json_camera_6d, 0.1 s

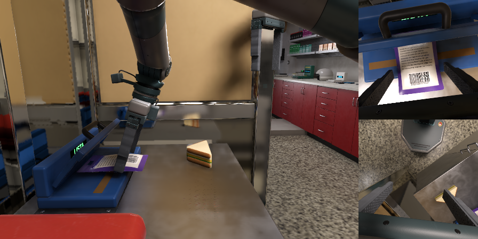R 279 -169 788, 2 98 21, -71 17 -68, 128. L -145 101 668, -32 92 21, 1 -21 98, 128. Camera 299, -2 -98 -21
{"right": {"position": [0.279, -0.169, 0.788], "rotation": [0.703, 0.137, -0.698, -0.711, 0.166, -0.684], "gripper": 0.128}, "left": {"position": [-0.145, 0.101, 0.668], "rotation": [-0.947, -0.317, -0.059, 0.011, -0.214, 0.977], "gripper": 0.128}}

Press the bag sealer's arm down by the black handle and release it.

{"right": {"position": [0.279, -0.169, 0.788], "rotation": [0.703, 0.138, -0.698, -0.711, 0.165, -0.684], "gripper": 0.128}, "left": {"position": [-0.123, 0.068, 0.658], "rotation": [-0.947, -0.291, -0.139, -0.060, -0.263, 0.963], "gripper": 0.114}}
